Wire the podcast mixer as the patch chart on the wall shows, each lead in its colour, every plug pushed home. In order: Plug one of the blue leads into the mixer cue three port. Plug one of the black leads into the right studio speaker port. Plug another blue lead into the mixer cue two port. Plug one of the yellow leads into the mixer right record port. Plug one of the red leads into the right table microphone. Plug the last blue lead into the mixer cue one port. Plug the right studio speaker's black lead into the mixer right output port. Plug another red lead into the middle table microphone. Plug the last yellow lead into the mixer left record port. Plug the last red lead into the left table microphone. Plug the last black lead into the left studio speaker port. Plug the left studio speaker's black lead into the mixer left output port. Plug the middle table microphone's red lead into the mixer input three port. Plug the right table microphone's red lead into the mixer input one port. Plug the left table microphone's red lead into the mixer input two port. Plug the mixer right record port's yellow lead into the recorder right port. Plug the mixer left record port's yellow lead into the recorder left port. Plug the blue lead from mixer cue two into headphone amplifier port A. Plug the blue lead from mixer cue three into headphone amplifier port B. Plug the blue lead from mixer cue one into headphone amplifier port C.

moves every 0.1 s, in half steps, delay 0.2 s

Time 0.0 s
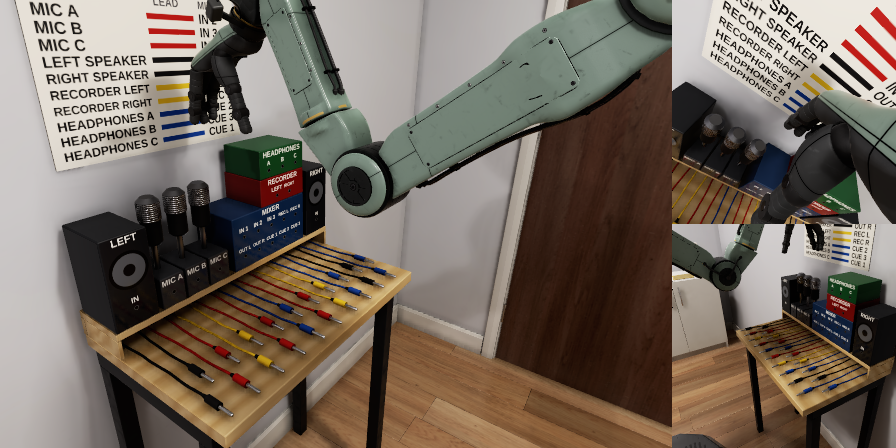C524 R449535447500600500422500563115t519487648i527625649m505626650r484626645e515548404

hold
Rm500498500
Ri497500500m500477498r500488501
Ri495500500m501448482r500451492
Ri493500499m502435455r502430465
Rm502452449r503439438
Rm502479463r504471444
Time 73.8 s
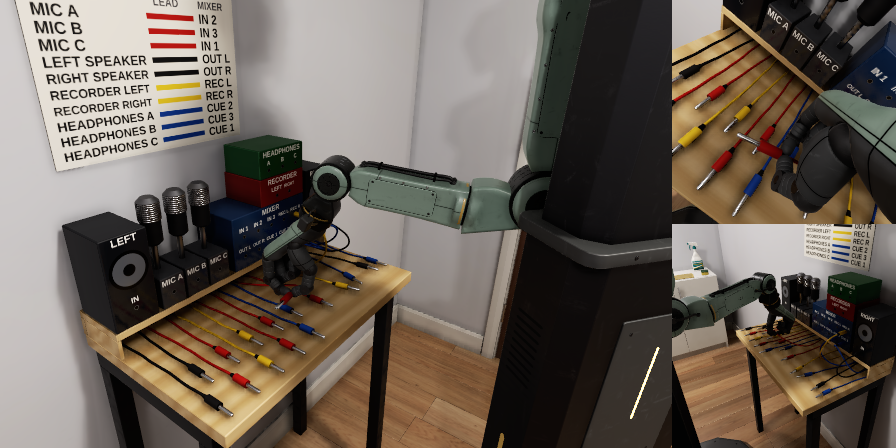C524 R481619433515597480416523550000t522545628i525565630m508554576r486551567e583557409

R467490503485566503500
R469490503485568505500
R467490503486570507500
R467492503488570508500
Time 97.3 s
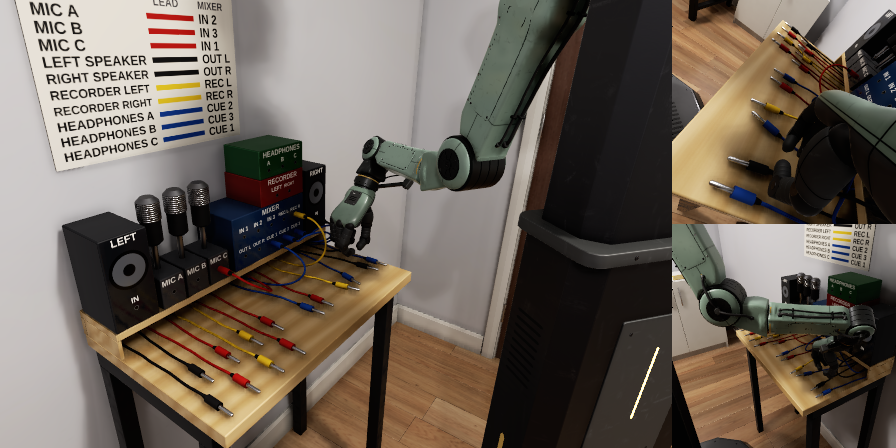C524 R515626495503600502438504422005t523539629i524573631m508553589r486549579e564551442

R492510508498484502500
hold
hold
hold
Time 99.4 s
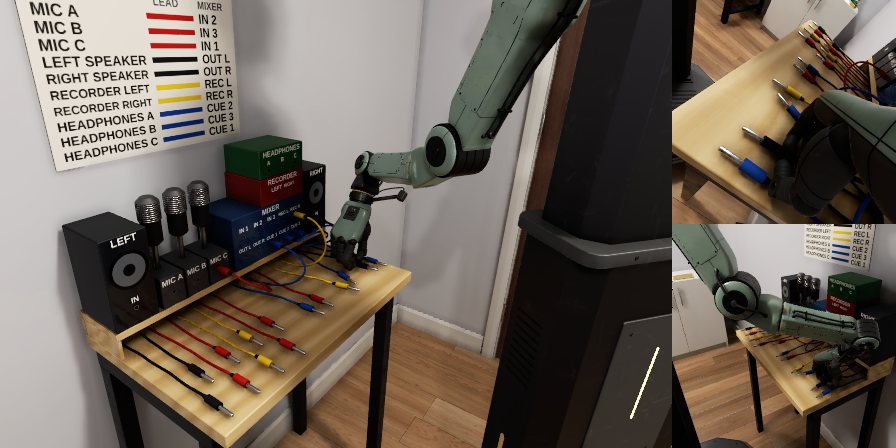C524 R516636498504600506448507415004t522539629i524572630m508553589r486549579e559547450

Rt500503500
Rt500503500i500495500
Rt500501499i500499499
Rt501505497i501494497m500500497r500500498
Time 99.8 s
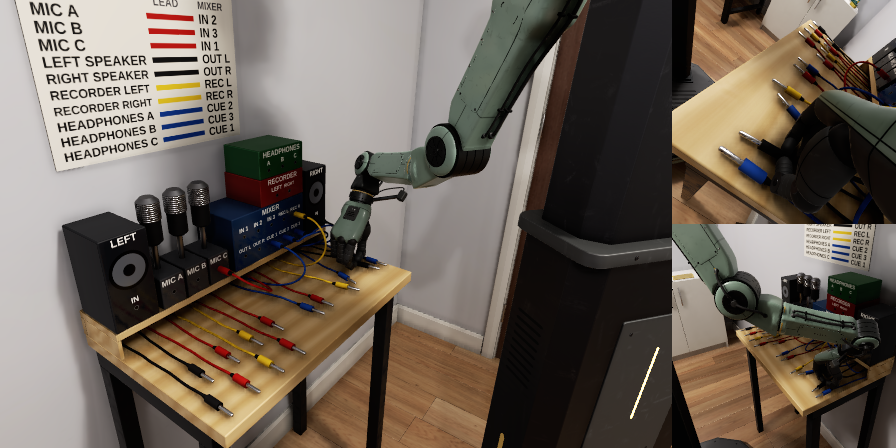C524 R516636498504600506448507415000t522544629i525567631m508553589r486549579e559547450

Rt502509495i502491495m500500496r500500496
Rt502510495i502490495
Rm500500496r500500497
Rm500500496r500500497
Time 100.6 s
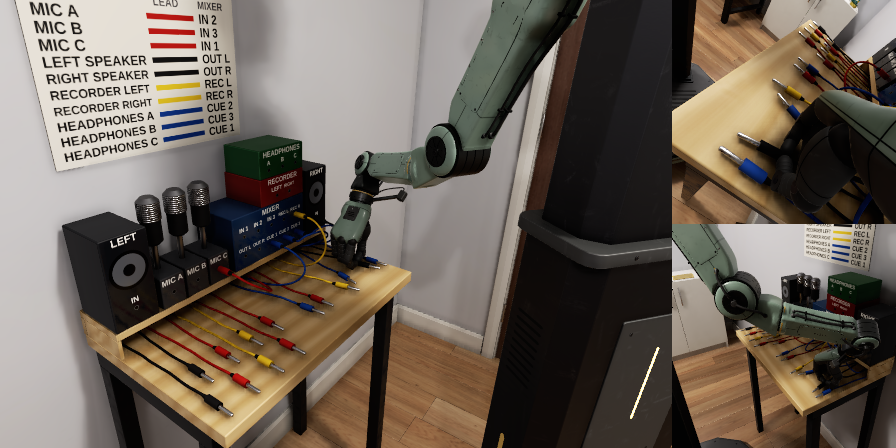C524 R516636498504600506448507415000t522545628i525564630m508553582r486549573e559547450

R505488495500504500500
R511478486502514498500t501506497i501495497m500500501
R518470475502524498500
R520468468503538497500t501507497i501494497
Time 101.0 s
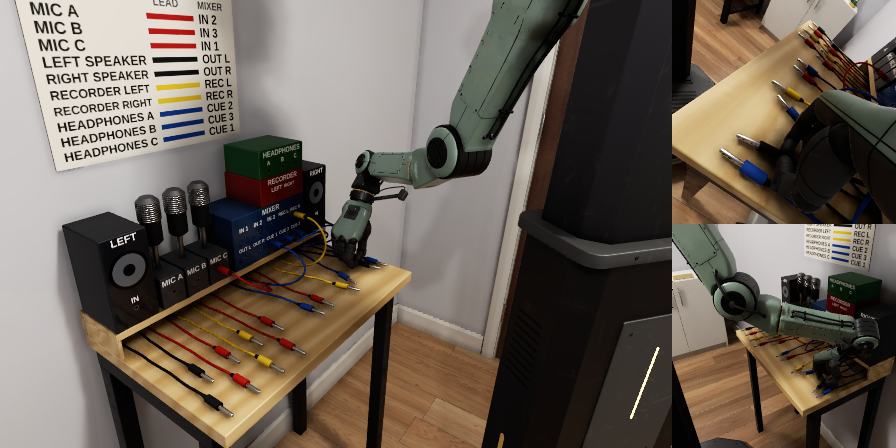C524 R517635497504600506447507416000t522545629i525565631m508553580r486550572e560548449

R516468465503548497500t501504498i501496498m500500499
R509470461501556494500m500500501
R503470462500566492500r500500501
R494474464500570492500
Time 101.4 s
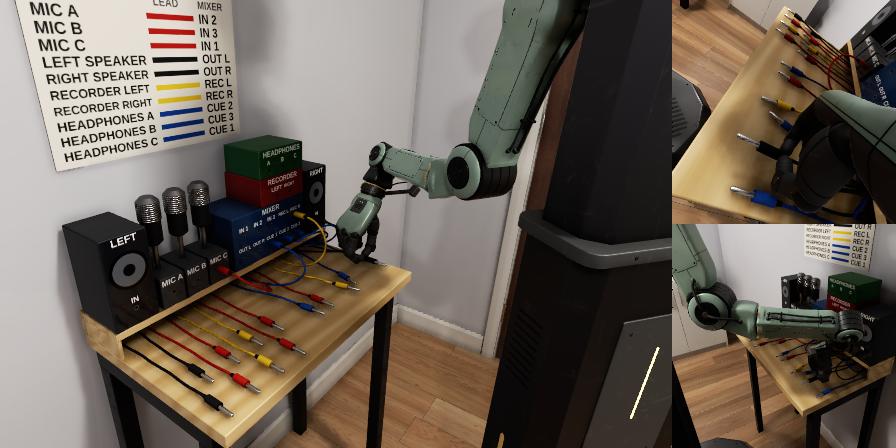C524 R520628491508599507426510433000t522545629i525565631m508553580r486550572e568554433

R487478466500568492500m500500502r500500502
R484478470497566493500
R483478474497564495500
R483480474497562495500
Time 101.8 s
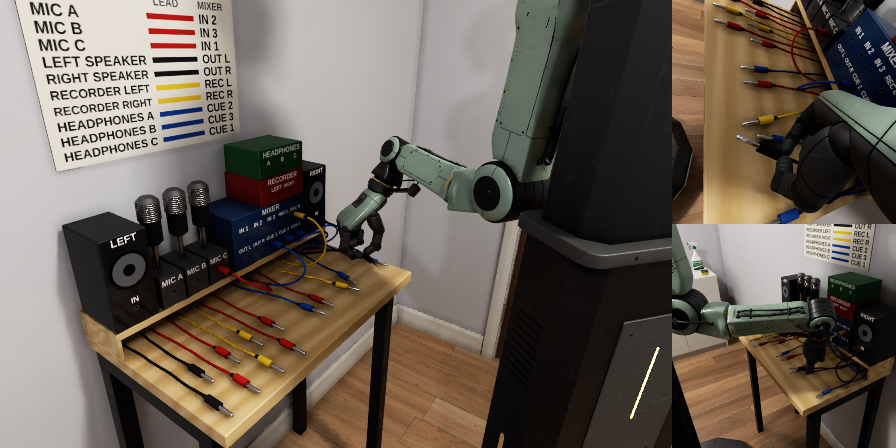C524 R520622483516599500404516478000t522545629i525565631m508553582r486550573e575557417

R483480474495560495500
R485480474495558495500
R483482474493556496500
R479484475491554496500
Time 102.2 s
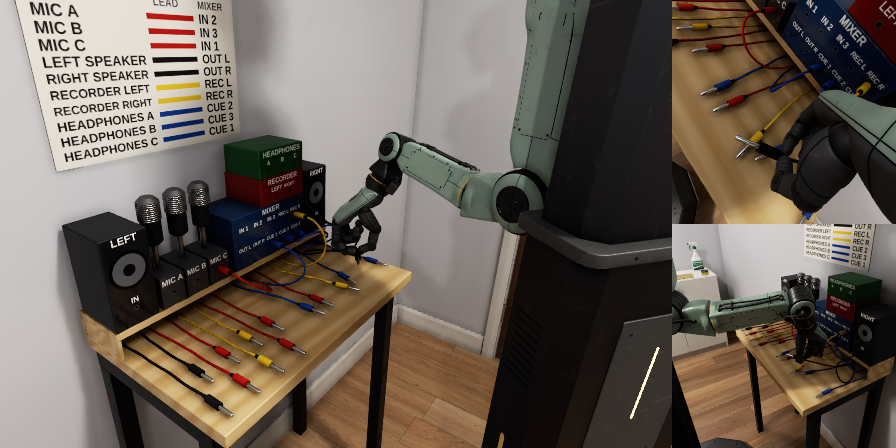C524 R516617476518598489405521524000t522545629i525565631m508553583r486550574e580557407

R476486478491554496500
R472490477490554498500
R471492475488554499500
R469492474486556499500
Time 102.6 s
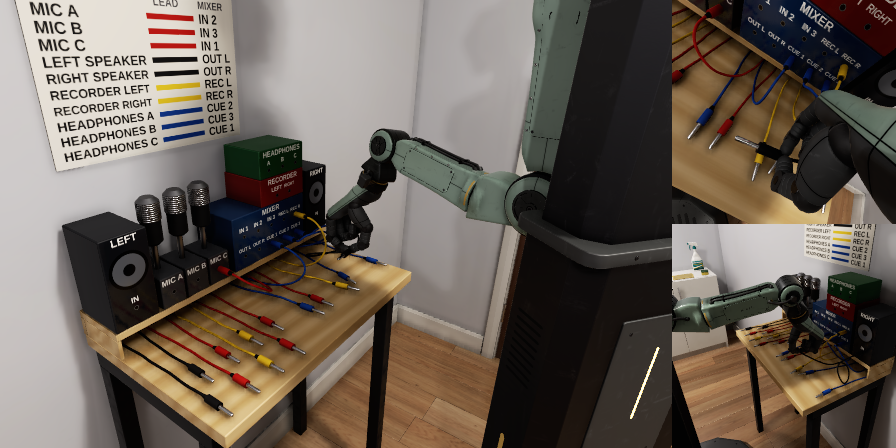C524 R511613470514596476424526560000t522545629i525565631m508553583r486550574e583556403

R467492476485558501500
R467492476485558503500
R465492475485558505500
R463492475485558505500
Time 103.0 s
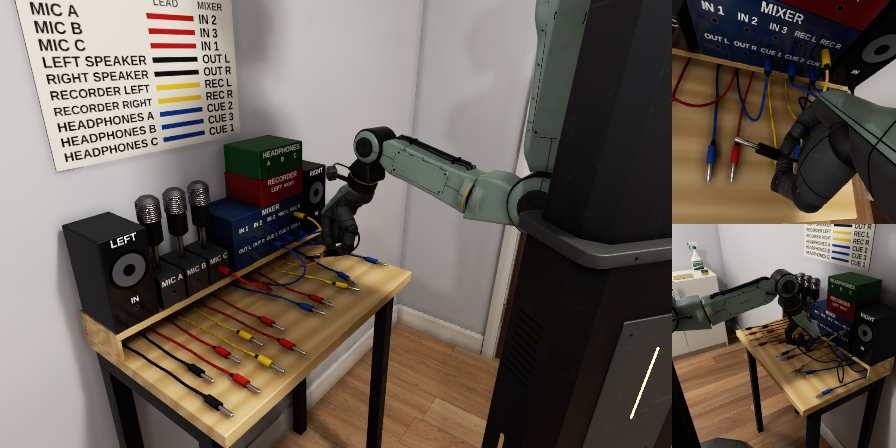C524 R504611464501593463456534583000t522545629i525565631m508553583r486550574e584557405

R462494477486560507500
R463498481488560509500
R464504488491558510500
R463508493493558511500
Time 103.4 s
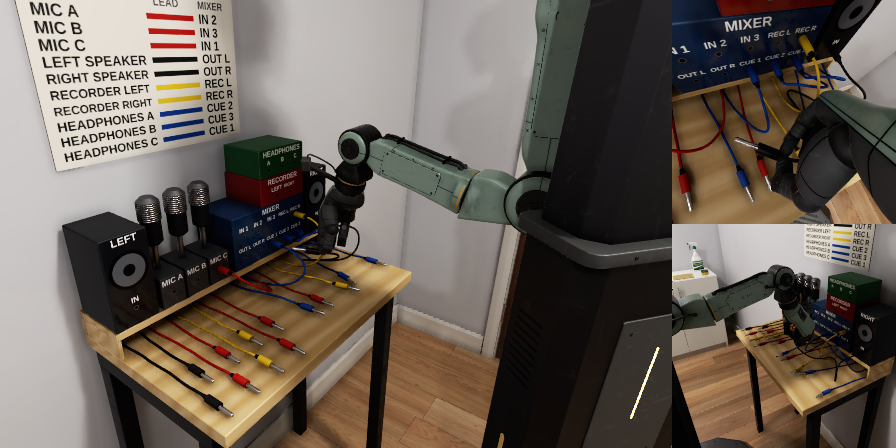C524 R495610459479588457495543590000t522545629i525565631m508553583r486550574e583557407

R459514499495558511500t501505498i501495498m500500499r500500499
R456522504499554512500
R455528508501552513500t501506497i501494497m500500498r500500498
R459532509504544511500t501507497i500493496m500500498
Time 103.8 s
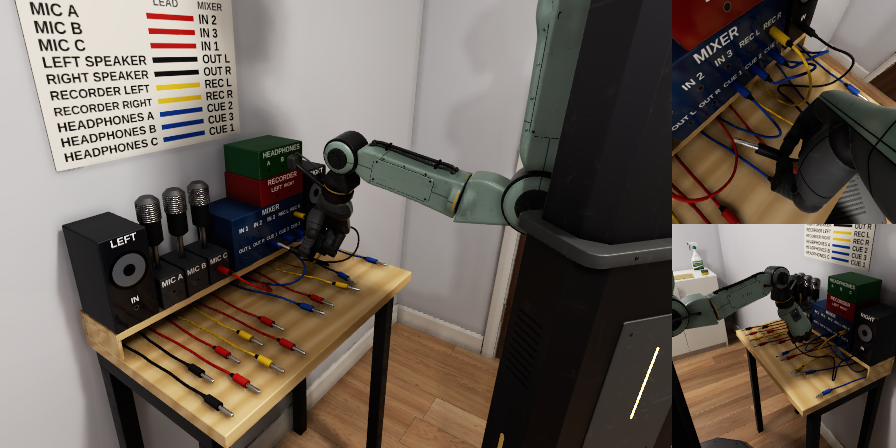C524 R485611458455583468530548582000t522545629i525565631m508553583r486550574e581557409

R463536508506536510500t501508497m500500497r500501498
R470536507506528508500t501509496i501492496r500501498
R473532508505522507500
R482522506503514505500t502510495i502491495m500501498r500501498
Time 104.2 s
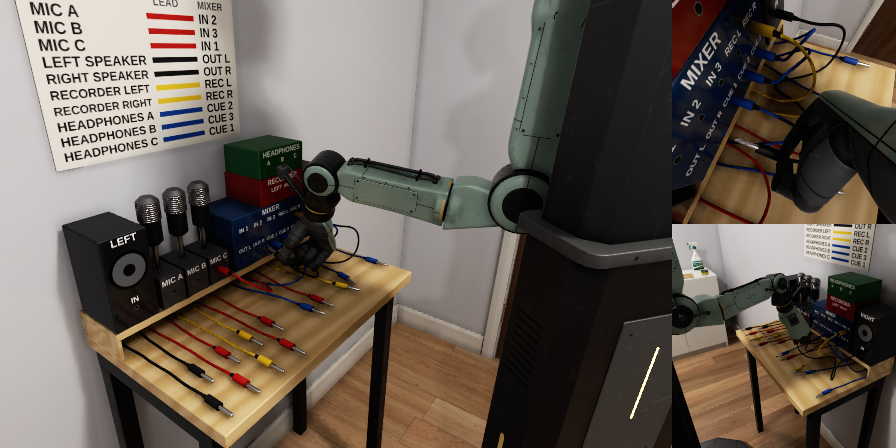C524 R475618460440579489552550569000t522545629i525564631m508553580r486550571e576557411

R489514504502510502500
hold
Ri502490494m500500498r500500498
hold
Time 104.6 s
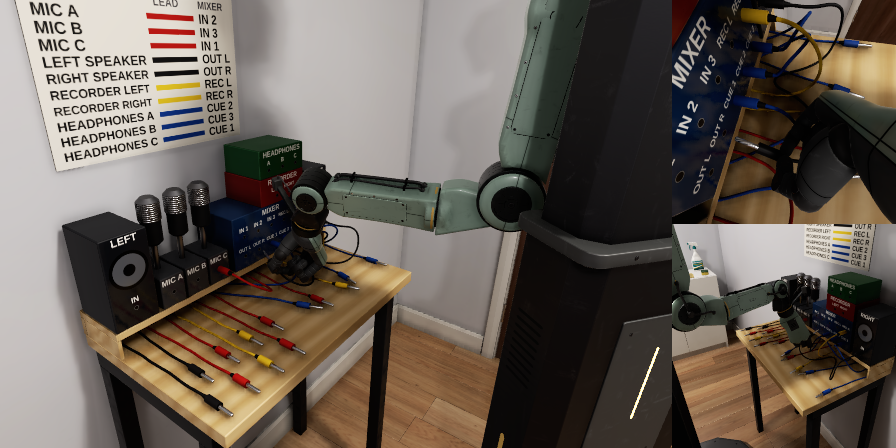C524 R471624462436577499559550563000t522546629i525564631m508554578r486551569e572557413

R500500500
hold
hold
hold
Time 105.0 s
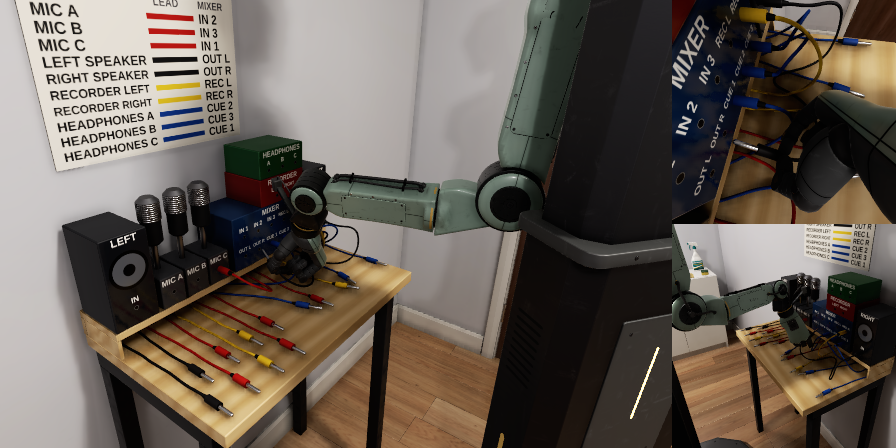C524 R471624462436577499559550563000t522546629i527564631m508554576r486551567e572557413

R497502503500502500500
R496504507
R493508513500502498500
R491510514500504498500
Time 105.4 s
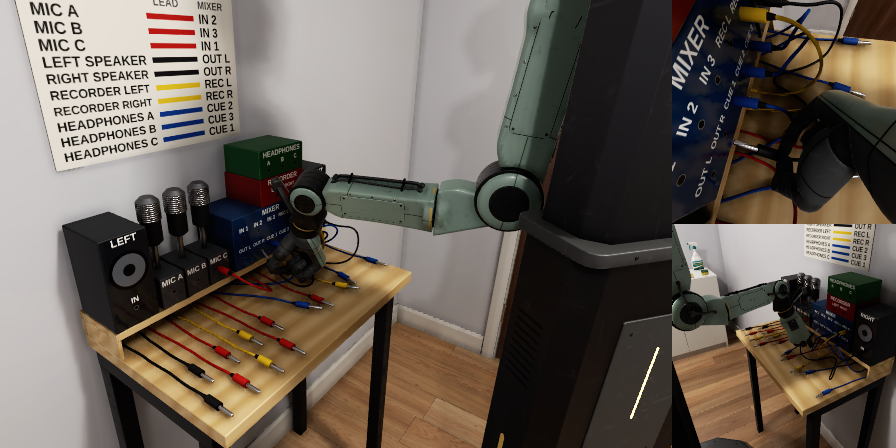C524 R470624463436577499560550563000t522546629i527564631m508554576r486551567e571557413

R489506512
R492502508
R492500508500500500500
R490500506i499492495
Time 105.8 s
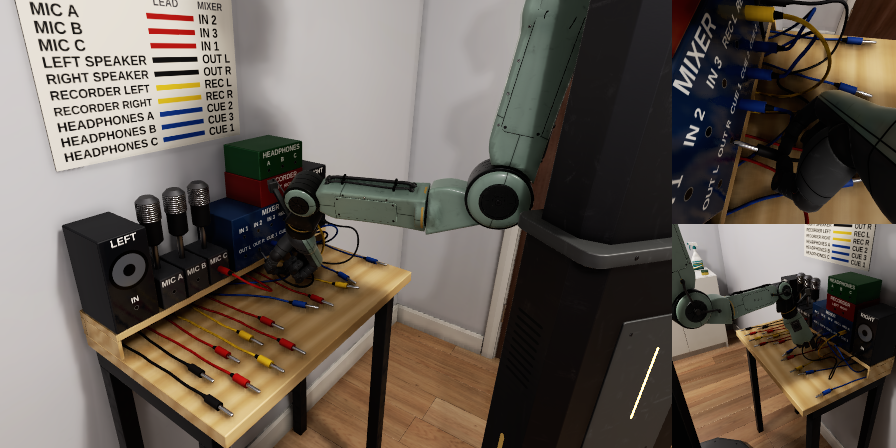C524 R468626465437578501561549561000t522546629i527564631m508554576r486551567e568556414

R490500506t501506497i499494497m500500501r500500501
R492498506t501504498i499496498m500500503r500499503
R497492505501498494500m500499505r500499504
R499484504502494490500
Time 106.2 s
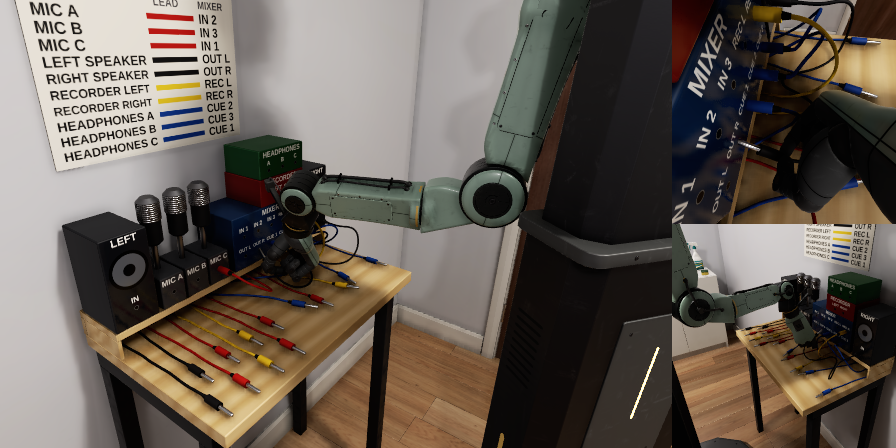C524 R467626467437578501562549561000t520546629i525564631m508554576r486551568e566556415

R501478504503492488500t503505498i501494497r500499502
R501474504503492486500
R501472504503492486500t503507497i501493496
R499472506505492487500
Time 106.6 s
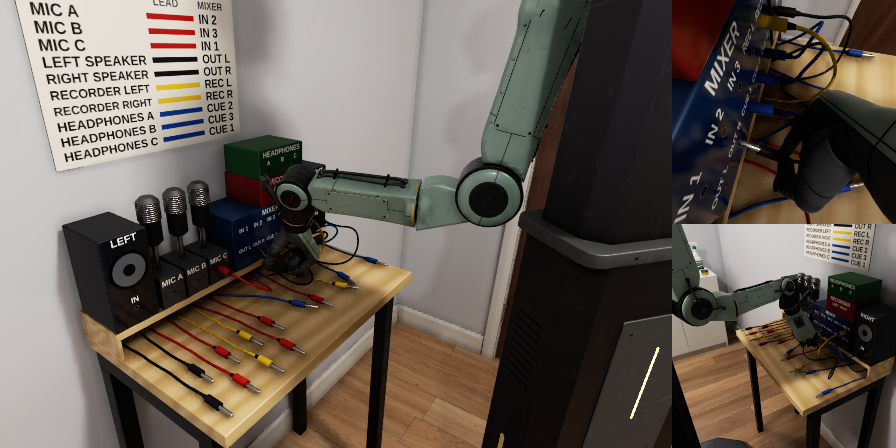C524 R468624467443582499563544565000t520545629i525565631m508553581r486550571e564556415

R499472506506492485500t503508496i501492496m500501499r500501499
R497472503506492485500
R497478503503492488500t503509495i502490494m500501498r500501498
R500486502502494492500
